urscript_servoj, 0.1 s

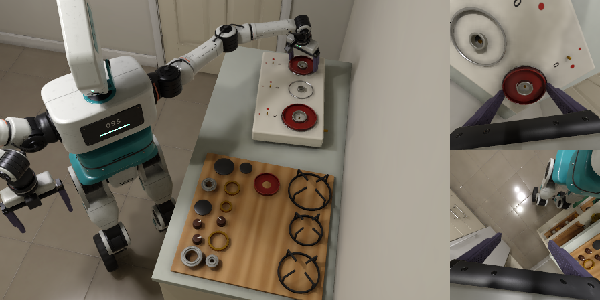R joints -6 130 30 117 -45 88 -141, 330 -291 283, 0 0 -100, 0 100 0, 128. L joints 93 113 -87 44 -107 81 -136, 8 891 92, -11 27 -96, -93 -37 1, 114. Torso joints 355. Base. Camera 1138 -163 1452, -52 30 -80, 50 87 0
servoj([-0.1015, 2.2776, 0.5252, 2.0347, -0.7833, 1.5423, -2.4576]) # right
rq_move(0) # right
servoj([1.6181, 1.9693, -1.5213, 0.7704, -1.8589, 1.4086, -2.3812]) # left
rq_move(27) # left
set_torso([0.355])
set_base([0.000, 0.000, 0.0000])

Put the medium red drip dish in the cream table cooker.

servoj([1.6189, 1.9692, -1.5226, 0.7697, -1.8579, 1.4080, -2.3816]) # left
rq_move(0) # left
set_base([0.000, 0.000, 0.0001])
